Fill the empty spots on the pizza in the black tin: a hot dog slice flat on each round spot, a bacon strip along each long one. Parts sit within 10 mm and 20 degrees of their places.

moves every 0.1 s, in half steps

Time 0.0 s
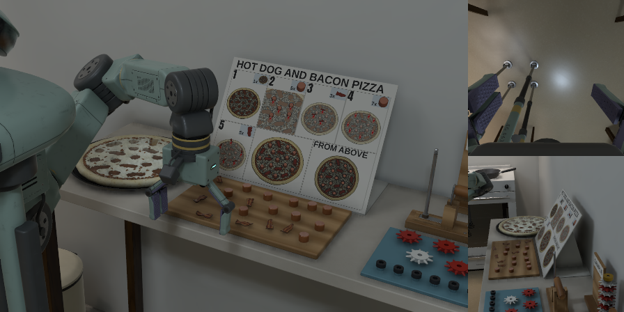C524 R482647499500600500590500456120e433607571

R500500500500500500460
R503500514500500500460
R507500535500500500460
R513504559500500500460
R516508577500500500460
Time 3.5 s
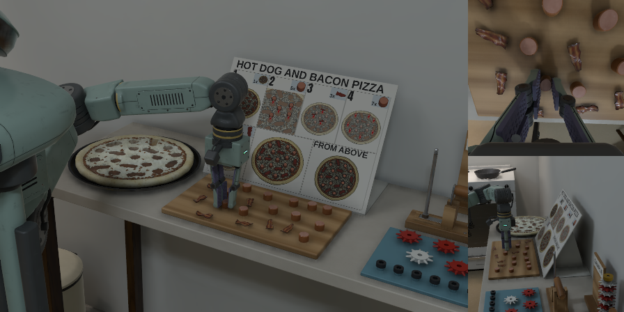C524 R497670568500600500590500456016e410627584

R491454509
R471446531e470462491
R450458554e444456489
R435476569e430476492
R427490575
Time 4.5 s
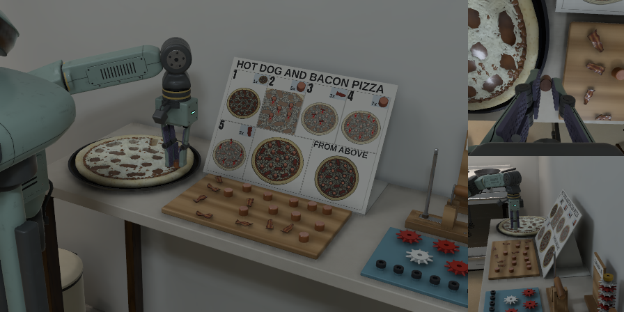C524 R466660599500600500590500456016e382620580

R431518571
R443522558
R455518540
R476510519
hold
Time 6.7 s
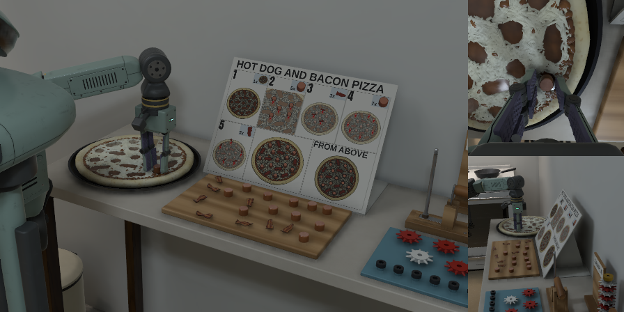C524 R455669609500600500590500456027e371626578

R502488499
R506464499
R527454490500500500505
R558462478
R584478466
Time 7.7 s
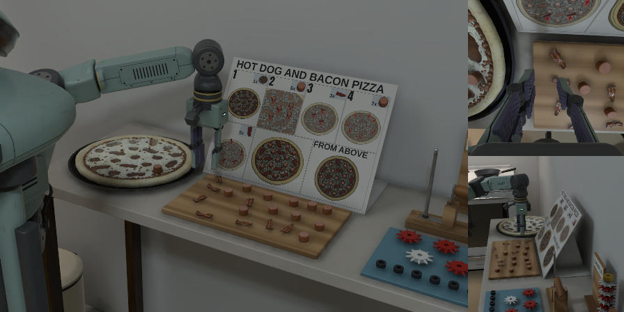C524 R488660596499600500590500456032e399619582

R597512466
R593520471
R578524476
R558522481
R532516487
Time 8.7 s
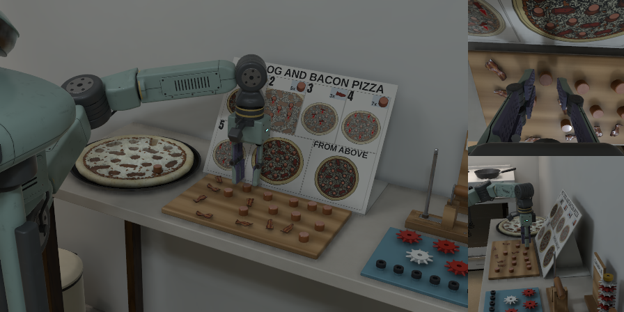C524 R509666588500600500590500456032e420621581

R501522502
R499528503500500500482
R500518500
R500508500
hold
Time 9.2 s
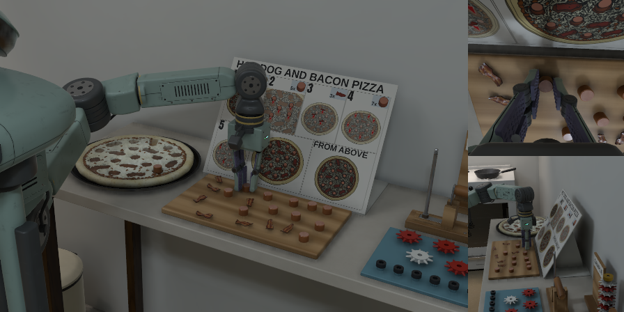C524 R509670589500600500590500456019e420623582

hold
R500500500
hold
hold
R497476499500500500497
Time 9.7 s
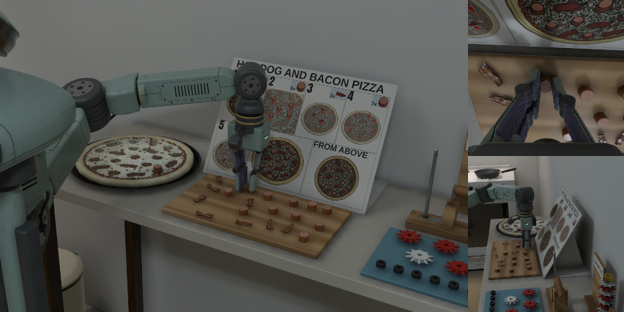C524 R509670589500600500590500456016e420623582

R491454500
R462448509
R430458522
R411474534
R405484542
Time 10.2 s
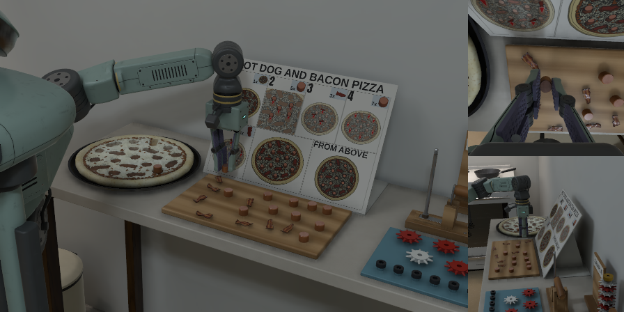C524 R494660594500600500590500456016e409619582

R407494547
R411496550e426496497
R416498559e435498494
R419498568
R427502580
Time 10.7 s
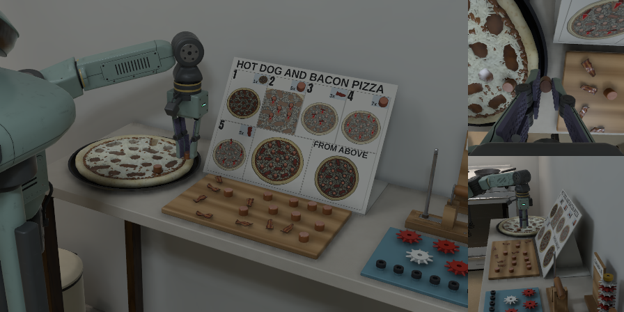C524 R472659609501600500590499456016e390619581

R438506588501500502500
R454516597
R471522595
R487522577
R497518554
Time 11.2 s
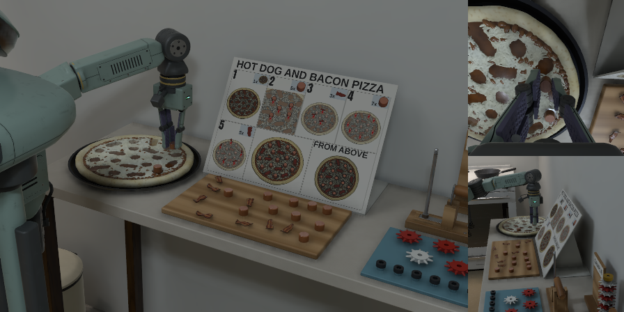C524 R463663631500600499590500456016e390623582

R502510529
hold
hold
hold
R503516501
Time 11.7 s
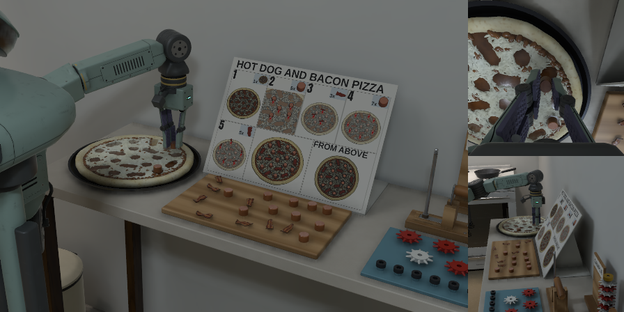C524 R463664634500600500590500456016e391624583

R504528500
R504528498
R502518499
hold
hold
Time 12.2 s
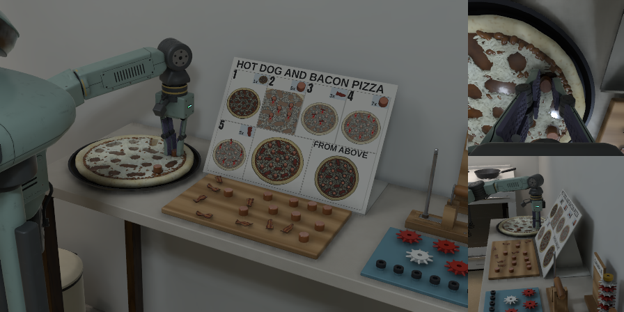C524 R464669634500600500590501456016e391626583

hold
R502500499500500500511
R502496499
R502476495
R503454485500500500509
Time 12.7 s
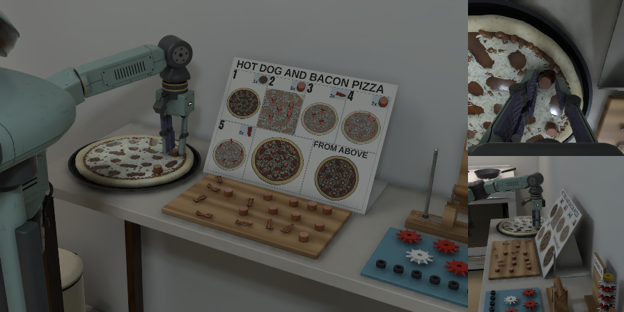C524 R464666633500600500590501456028e391625583

R508452451
R510466417
R522482397
R535492395
R546500396
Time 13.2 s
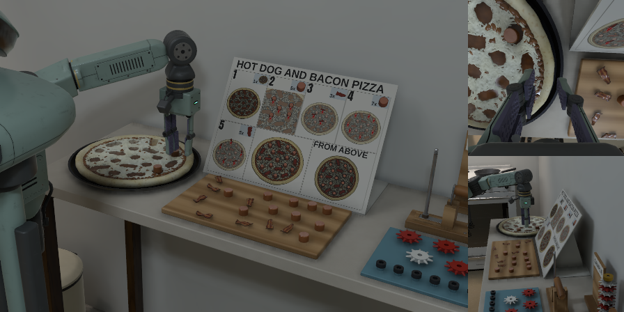C524 R470659611500600501590501456032e387620581

R550506398
R555508403
R561508406
R567504410
R572500409
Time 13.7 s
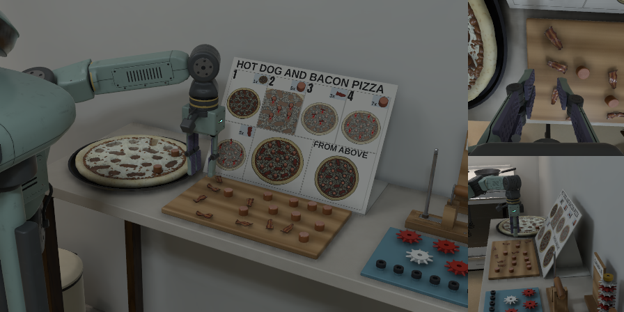C524 R485661586499600501590501456032e395618581

R574500413
R575502412
R572510418
R564518429
R549522447
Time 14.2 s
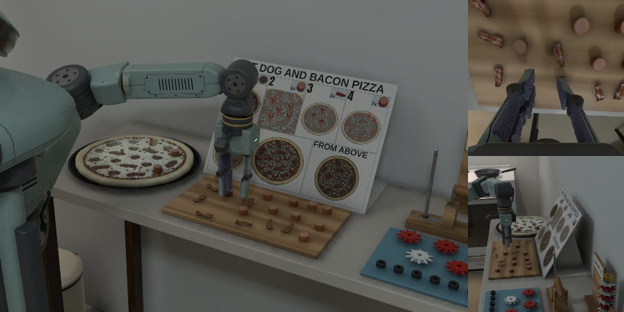C524 R503663565499600501590501456032e414616580

R536520458
R518512479
R507504492
R500500500
hold
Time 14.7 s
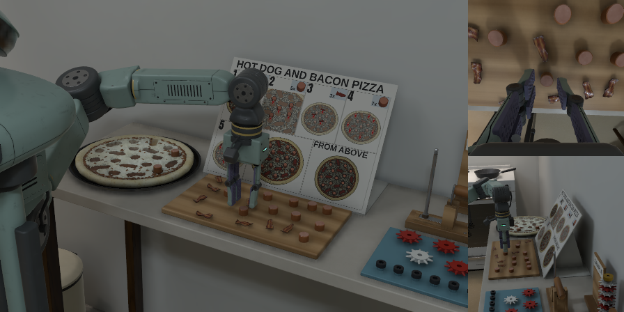C524 R507665561499600500590501456032e419616579

R500502500
R500516500
R499528498500500500482e497506504
R499524498e496502502
R499512498
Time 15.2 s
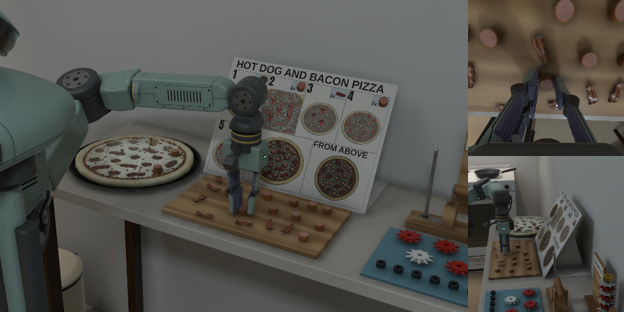C524 R507670561499600500590501456020e419617580

hold
R502502499
hold
R500502500
R500498500
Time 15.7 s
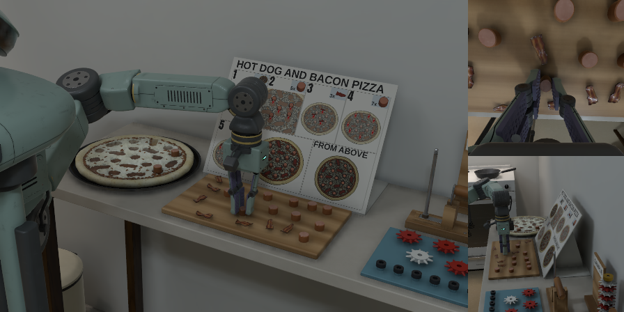C524 R507670560500600500590501456016e419617580

R498478501
R494454506
R471448527
R446458552
R430476565
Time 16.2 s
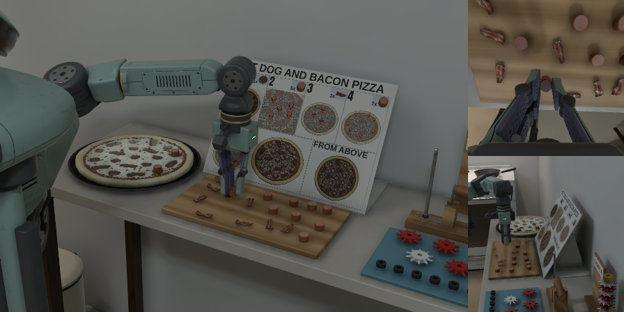C524 R499660568500600500590500456016e413614580

R425490567
R423498568
R417500574
R416500577
R422502575
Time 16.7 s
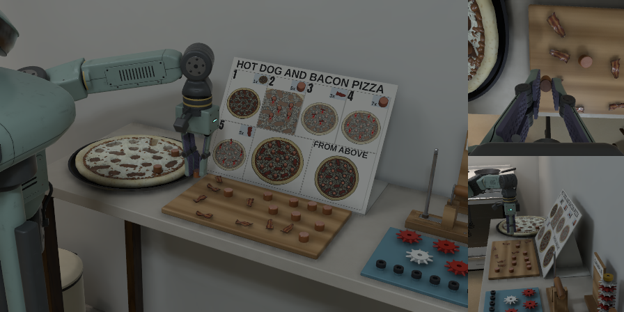C524 R478659587500600500590500456016e392618581

R423500580
R423500582
R419502582
R418508580
R421512574
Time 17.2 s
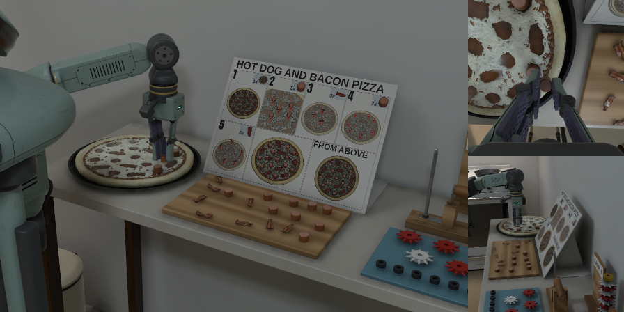C524 R458660608500600500590500456016e377622579

R426514569
R441514552
R458514536
R478510518
hold
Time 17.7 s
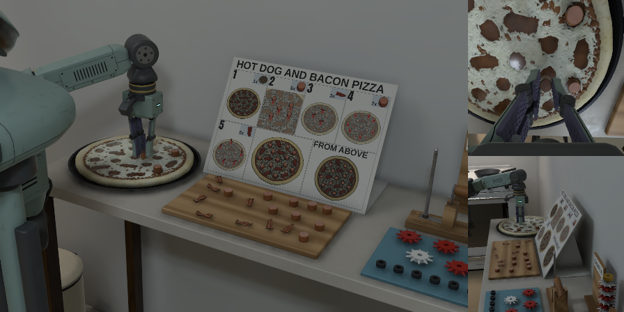C524 R446664618500600500590500456016e369626577

hold
hold
hold
R504514503
R506528503
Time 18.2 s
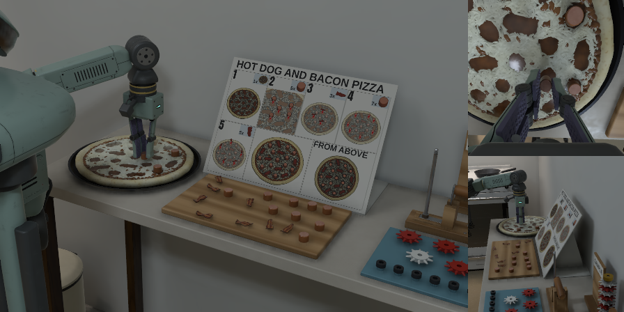C524 R446665618499600500590501456016e369626577

R505530502
R503520501
hold
hold
hold
R500500500500500500511
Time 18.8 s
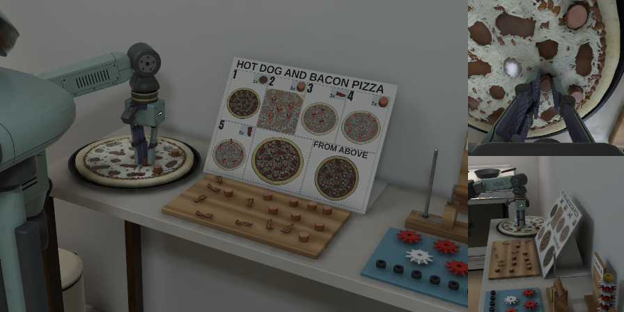C524 R447669618500600500590501456016e369628578

R500498500
R503482496500498500500
R508464494500492500510
R525460482500482500500
R544468472500472500500e528468501
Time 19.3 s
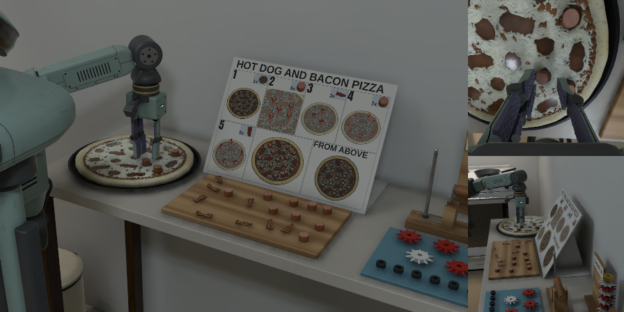C524 R449663617500600500592501462032e371625578

R554480462500466500500e533470503
R555488459500464500500e533474503
R557496458499464498500
R560500459499464498500
R563502457500464500500
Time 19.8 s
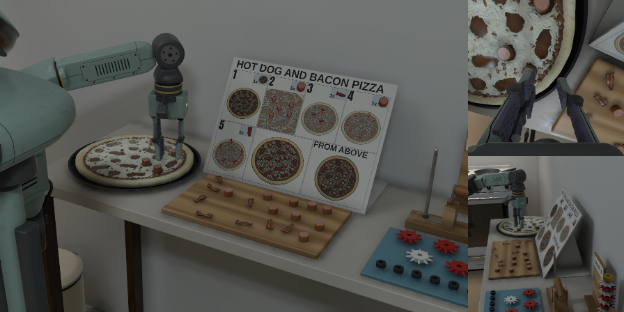C524 R462660607500600500599500489032e380619579

R562500455500462500500
R562500455500462500500
R559502457499464498500
R560502459499464498500
R560502459500464500500
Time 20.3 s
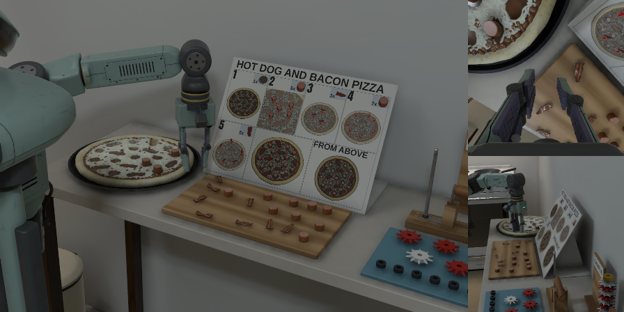C524 R480660595500600500597500526032e392614579

R558508460500464500500
R556512461500464500500
R551518464499466498500e545514508
R549520465499466498500e542526511
R539520470500474500500
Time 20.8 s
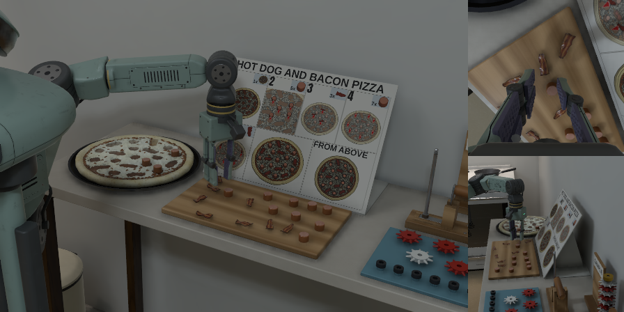C524 R494664585499600499583501555032e405615580

R530514475502480499500
R516506487
R504502495
hold
hold
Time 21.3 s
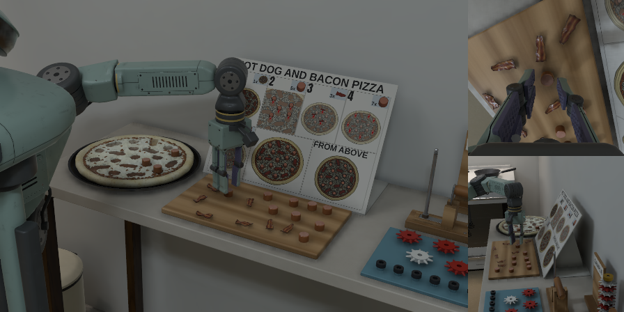C524 R498666581500600500578500563032e408615580

R501512502
R502524504500500500482
R503522501
R502510499
R501502497
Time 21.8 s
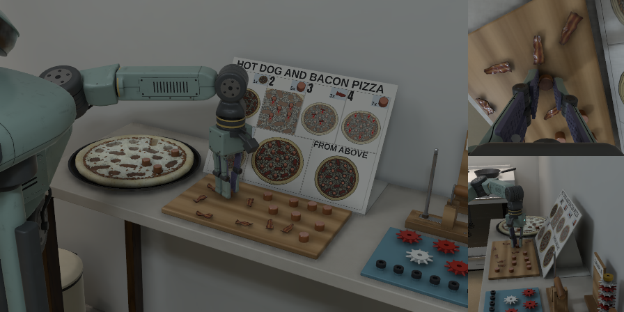C524 R499670582500600500578500563020e409617581

hold
hold
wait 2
R500500500500500500497
hold
hold
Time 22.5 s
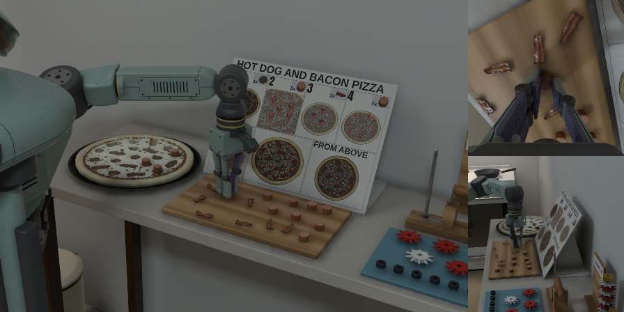C524 R499670581500600500578500563016e409617581

R496476505
R487452514
R463448540
R439464569
R425484581
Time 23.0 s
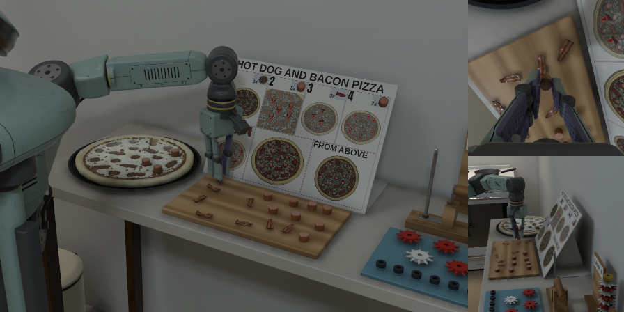C524 R492661589500600500578500562016e403614580

R419496582498500501500
R418500580
R420498579
R420500579
R421506576
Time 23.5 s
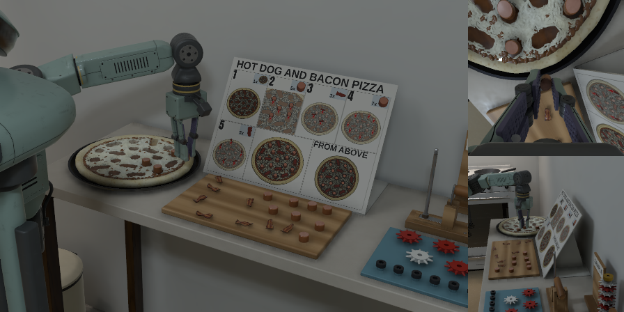C524 R471660610500600499578500562016e387617580

R420514579
R422518578
R438518563
R456518544
R482510521
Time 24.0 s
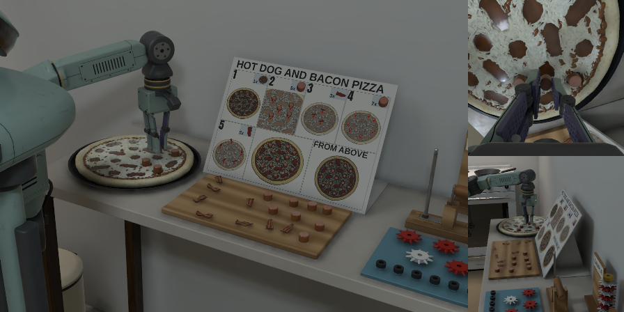C524 R453664628500600499578501562016e379621579

R495504507
hold
hold
R500512500
R501524502
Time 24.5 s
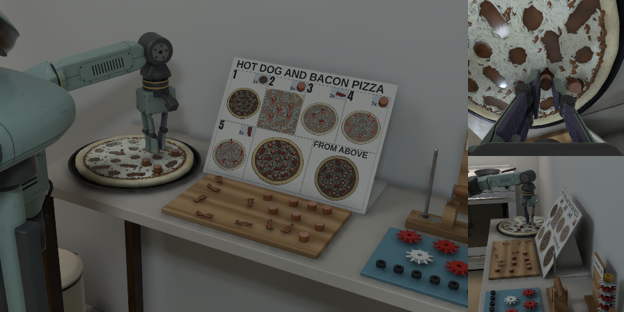C524 R452665629500600500578501562016e379622579

R501526502
R501516502
R500508500
hold
hold
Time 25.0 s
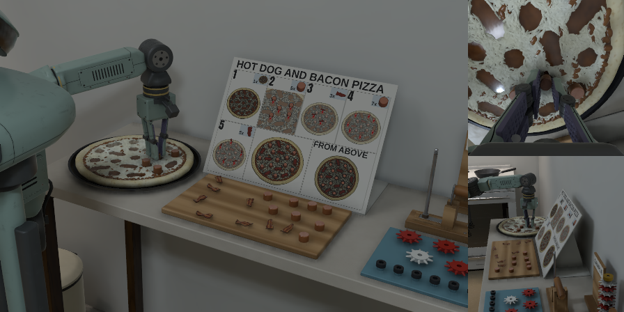C524 R453669629500600500578500562016e378623580

hold
R500502500500500500511
hold
R500502500
hold
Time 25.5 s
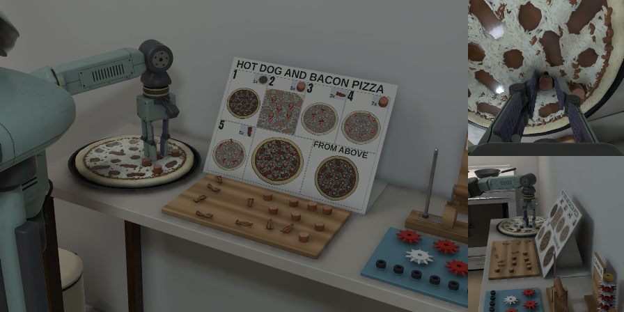C524 R453669629500600500578500562027e378624580

R501486497500498500500
R503464494500496500500
R524454476500492500505
R554464453500484500500
R576480434500478500500
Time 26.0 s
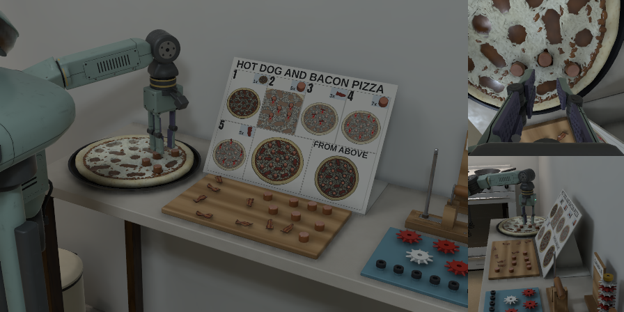C524 R460661622500600500572500569032e381619579

R584490428500474500500
R583494431500474500500
R581496432500476500500
R584498432499476498500
R585500434499476498500
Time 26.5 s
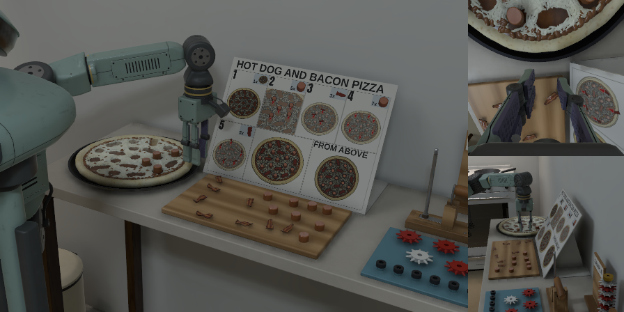C524 R482660604500600500555500584032e394615580

R588504435499474498500
R585506439500474500500
R585506439500474500500
R591504438499476498500
R592506439499476498500e586514495
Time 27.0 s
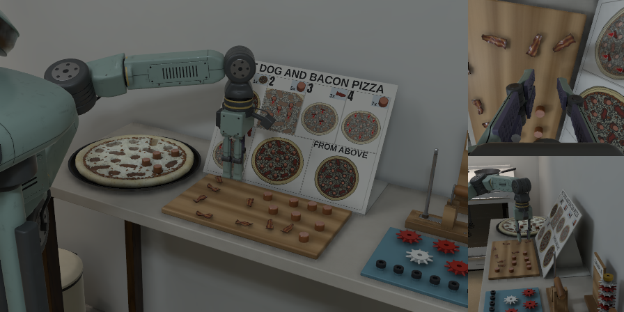C524 R505661587500600500534500594032e414612579

R591512445500476500500e587522492
R577520454500480500500
R558520464502484499500
R535514477501490497500
R515508490
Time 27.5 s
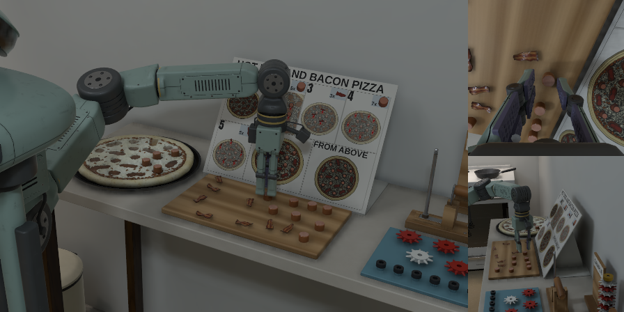C524 R521665577500600500520500598032e431616576

R504502498
R500500500500500500500
hold
hold
R498516505
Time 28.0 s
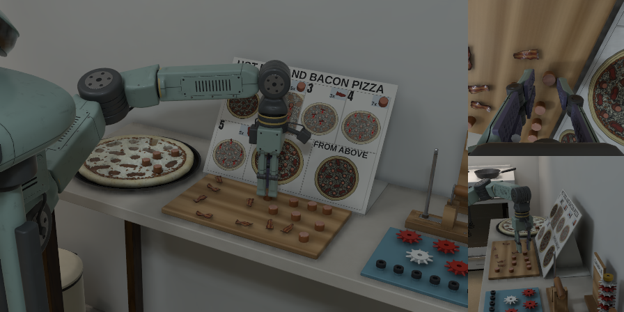C524 R521666577500600500519500598032e431616576

R500528509500500500482
R499526507
R499514503
R498504501
hold
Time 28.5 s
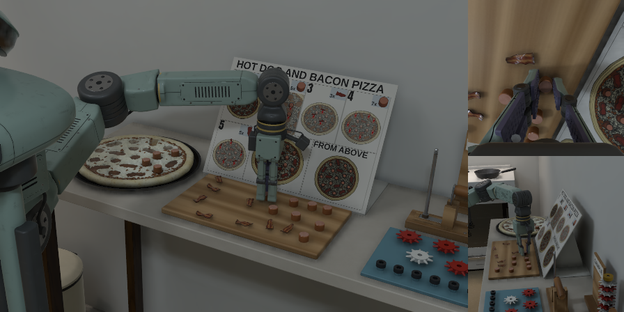C524 R521670579500600500519500598018e431618577

hold
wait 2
R500500500500500500497
hold
hold
R496474502
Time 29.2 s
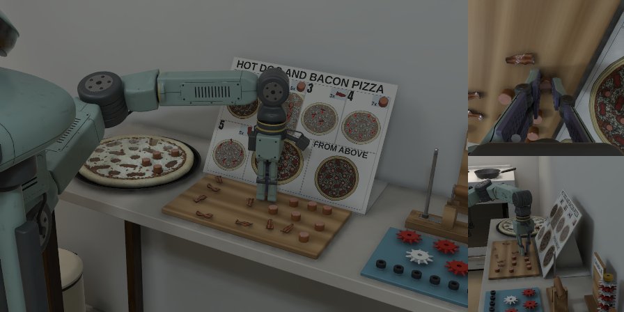C524 R521670579500600500519500598016e431618577

R488450504500502500500
R454444507
R417458510500504500500
R392478519500504500500
R391494524498506501500
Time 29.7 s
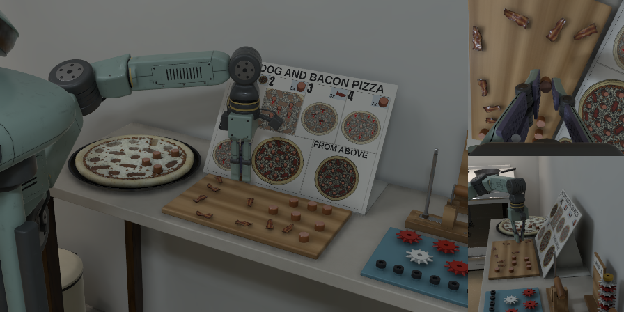C524 R503660582501600500522499597015e416612578

R390502527498506501500
R391502529498506501500
R393498532
R395494540499504503500
R402496550499506503500
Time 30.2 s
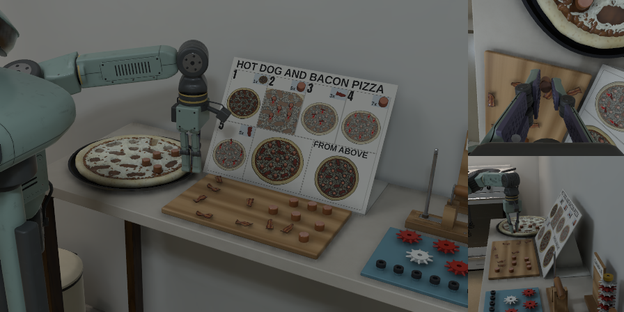C524 R475659591500600500527500596015e389613579

R408500561
R413502571500504500500
R421502576500506500500
R439502589
R457504602501504502500
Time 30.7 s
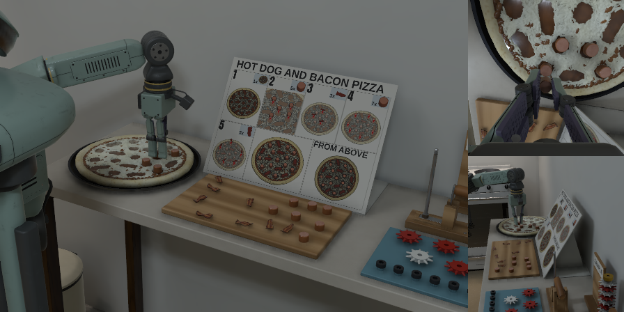C524 R456659611501600499531500595015e374618577

R478506612501506502500
R493508615501506502500
R509514611501504502500
R517518600503504501500
R521520582503504501500
